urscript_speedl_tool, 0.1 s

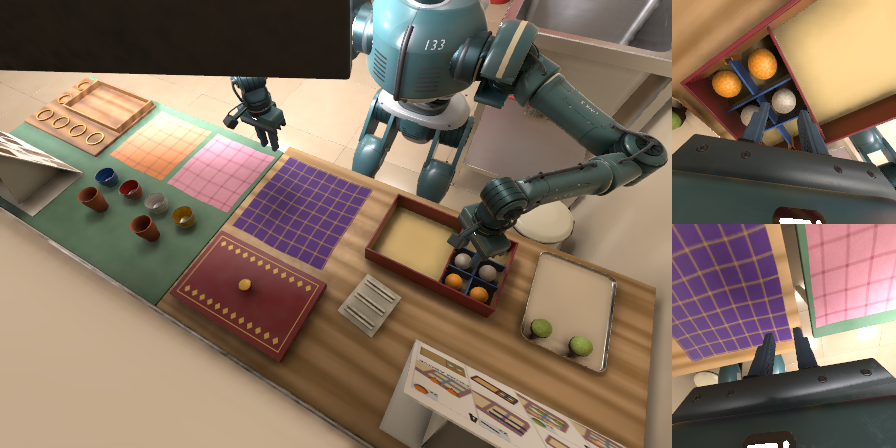R -215 664 683, 0 100 0, -86 0 51, 26. L 273 712 361, -1 100 0, -30 0 95, 40. Base. Camera 785, -4 85 53, 100 5 0

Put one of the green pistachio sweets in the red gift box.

speedl(in_tool([0.000, 0.000, 0.000, 0.00, 0.00, 0.00]), a=5) # right
rq_move(194) # right
speedl(in_tool([-0.078, -0.156, -0.098, 0.00, 0.00, 0.00]), a=5) # left
rq_move(139) # left
set_base([0.000, 0.000, 0.00])
